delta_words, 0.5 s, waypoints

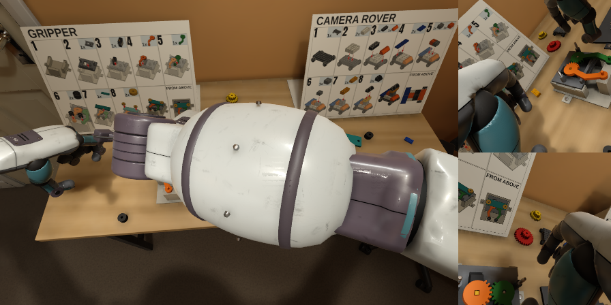R -86 489 279, 2 100 1, 41 -2 91, 35, tips 22 20 140, 23 97 141, 9 55 92. L -320 454 206, 0 100 0, -51 0 -86, 34, tips 23 -20 139, 23 -96 141, 9 -55 93. Base. Camera 601, 0 87 49, 100 0 0

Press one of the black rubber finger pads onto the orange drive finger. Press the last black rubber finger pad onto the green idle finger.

R right 137 down 3 away 26 ccw 7 open 1t501500499i500500500m500500501 L right 33 down 27 near 55 tipaway 1 ccw 34 open 1t500501500i500499500m500500499 B500501500
